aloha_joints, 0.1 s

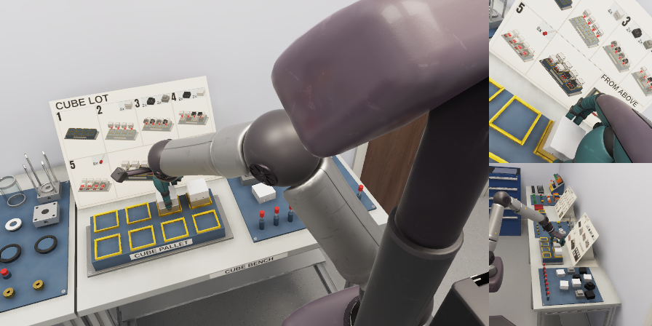R joints -60 35 -27 92 -17 28 55, 538 326 890, 0 0 -100, 100 0 0, 59, tips 15 10 125, 24 83 126, 6 84 126, -10 41 63, -22 40 57. Torso joints 586. Base. Camera -199 336 1602, 72 -22 -65, -31 -95 -2
[-1.044, 0.612, -0.472, 1.606, -0.305, 0.486, 0.951, 0.61, 0.015, 0.010, 0.125, 0.024, 0.083, 0.126, 0.006, 0.084, 0.126, -0.010, 0.041, 0.063, -0.022, 0.040, 0.057, 0.586, 0.000, 0.000, 0.000]

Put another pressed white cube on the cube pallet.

[-1.044, 0.612, -0.472, 1.606, -0.305, 0.486, 0.951, 0.61, 0.015, 0.010, 0.125, 0.024, 0.083, 0.126, 0.006, 0.083, 0.126, -0.010, 0.041, 0.065, -0.022, 0.040, 0.059, 0.586, 0.000, 0.000, 0.000]
